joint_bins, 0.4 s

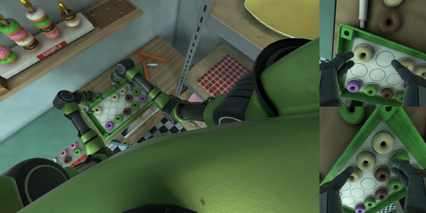R joints -25 19 81 28 -72 135, 556 56 64, -3 0 -100, -38 -93 1, 86, tips 0 -52 146, 12 51 147, -12 51 147. L joints 14 2 102 38 -89 114, 505 259 64, 1 -1 -100, 55 -83 1, 85, tips 0 52 145, 12 -51 147, -12 -51 147. Torso joints 690. Base. Camera 83 -18 848, 31 -12 -94, -37 -93 0

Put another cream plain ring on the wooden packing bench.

125 129 126 124 134 133 174 128 128 128 128 128 128 128 128 128 133 126 130 129 125 125 173 128 128 128 128 128 128 128 128 128 128 128 128 128
